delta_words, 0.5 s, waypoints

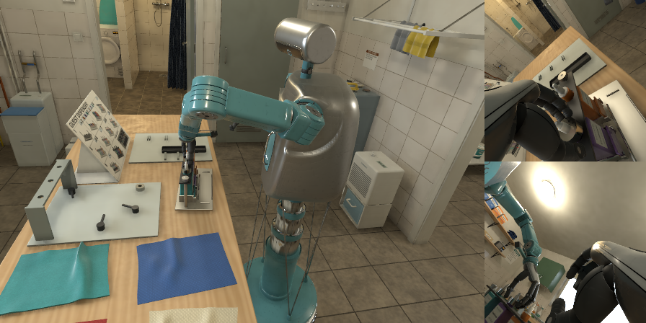R -20 536 1282, -51 37 -78, -21 -93 -31, 22, tips 17 21 106, 17 72 108, 6 44 74. L -166 591 1037, 0 100 0, 36 0 -93, 43, tips 15 -17 125, 24 -75 125, 7 -76 126. Base. Camera 740, 4 49 87, 100 -8 0

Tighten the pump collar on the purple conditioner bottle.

R right 0 tipaway 0 open 1t500500500i500500500m500500500 L left 1 away 1 ccw 32t500500500i500500500m500500500 B500500500
